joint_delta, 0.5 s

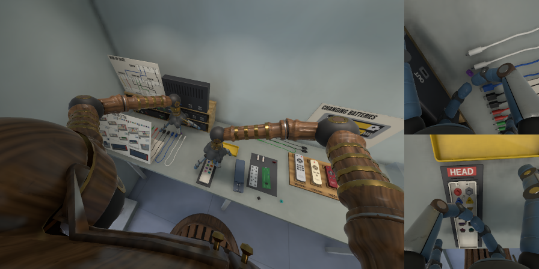R joints 12 81 -115 105 72 -68 -124, 514 98 49, 2 2 -100, -74 -67 -3, 1, tips 0 -10 163, 121 0 174, 0 10 163, -122 0 174. L joints 60 79 -111 90 78 -69 60, 674 416 40, -1 0 -100, -91 -42 1, 7, tips 0 13 163, 146 0 157, 0 -13 163, -144 0 159. Torso joints 402. Base. Head 20 52. Camera 109 29 839, 58 21 -79, 34 -94 0

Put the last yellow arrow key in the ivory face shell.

R469517496540498464572499t500504497i500500500m500494495r500500500 L501504503504503497501499t500499500i499500500m500500500r498500498 T494 B500500500 E499500
